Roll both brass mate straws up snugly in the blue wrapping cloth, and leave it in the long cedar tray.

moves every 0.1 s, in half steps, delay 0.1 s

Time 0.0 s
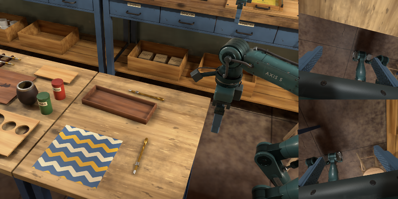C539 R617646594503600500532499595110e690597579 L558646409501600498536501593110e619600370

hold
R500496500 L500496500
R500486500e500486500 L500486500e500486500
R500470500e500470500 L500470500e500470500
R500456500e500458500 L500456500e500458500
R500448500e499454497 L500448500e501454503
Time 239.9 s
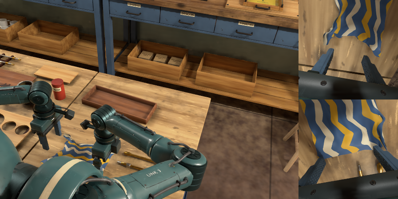C539 R472701407503600500533499594108e527641361 L420698435499600502461501408063e347645422

L514480523500498500484
L513484525500498500500
L513486525500496500486
L513488525
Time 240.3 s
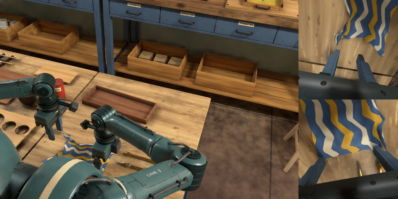C539 R472701407503600500533499594107e527641361 L422694439499600502462501407039e351643424

L512492522500498500488
L510494521
L509496520502498501493
L507498519
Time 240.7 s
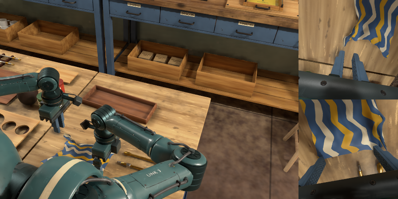C539 R472701407503600500533499594108e527641361 L425692444498600502464501407018e354642425

L506502513
L502502508
hold
hold
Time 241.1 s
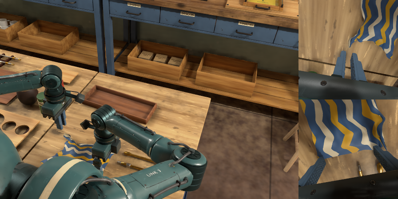C539 R472701407503600500533499594107e527641361 L426692446498600503464502407012e356641425

hold
L503504499500498500503
L504510500500500500497
L506514502
L505516503498500499496
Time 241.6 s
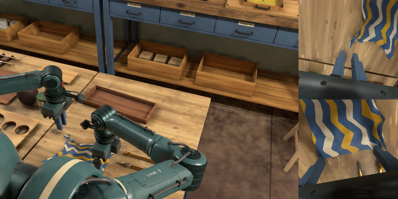C539 R472701407503600500533499594107e527641361 L426692447498600503465502406012e356642425

L504518500
L504518500
L504518500
L503520502
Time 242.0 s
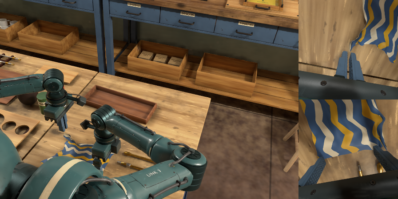C539 R472701407503600500533499594108e527641361 L427696447498600502465501406006e357643425

L502520501
L502520501500500500494
L502520501
L502518501
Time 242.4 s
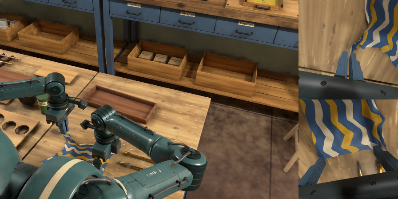C539 R472701407503600500533499594108e527641361 L428700447499600502465501406004e358645424

L502516501
L502512501
L502508501
hold
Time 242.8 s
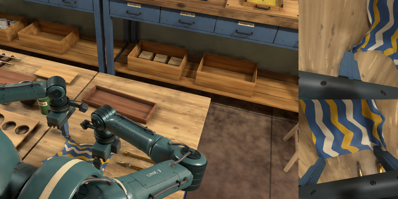C539 R472701407503600500533499594107e527641361 L428703447499600502465501406000e358646423

hold
L500500500
hold
L500502500
L500506500
L500508500
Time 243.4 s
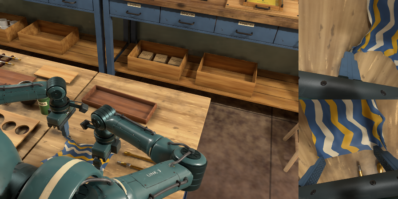C539 R472701407503600500533499594107e527641361 L428704447499600502465502406000e358646423

L500508500
L502506501
L502508501
hold
L500506500
L501506503
L501506506
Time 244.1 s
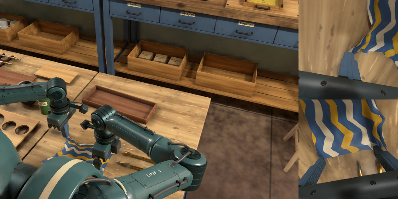C539 R472701407503600500533499594107e527641361 L428704447499600502465502406000e358647423

L502506508
L502506508
L501506510
L501506510
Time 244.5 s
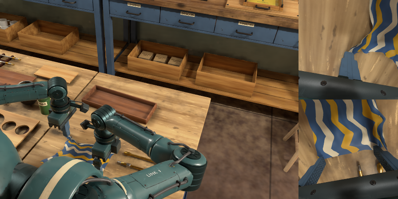C539 R472701407503600500533499594108e527641361 L428704448499600502465501406000e359646423

L502506511
L502506511
L501506513
L501506513
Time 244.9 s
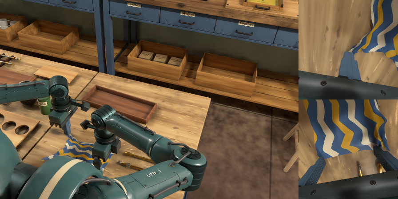C539 R472701407503600500533499594108e527641361 L429704450499600502465501406000e360646423

L501506513
L501506513
L502506515
L502506515
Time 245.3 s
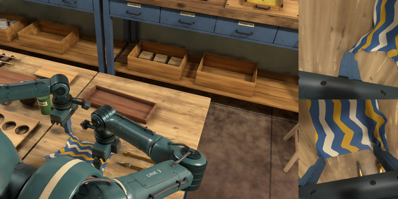C539 R472701407503600500533499594107e527641361 L429704452499600502465501406000e361646424

L502506515
L500506514
L501506513
L501506513499500502500
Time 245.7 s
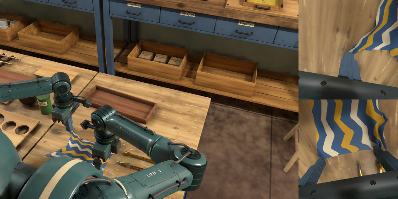C539 R472701407503600500533499594107e527641361 L430704455499600502465501406000e363645424

L501506513
L501506513500500500500
L501506513
L501506513
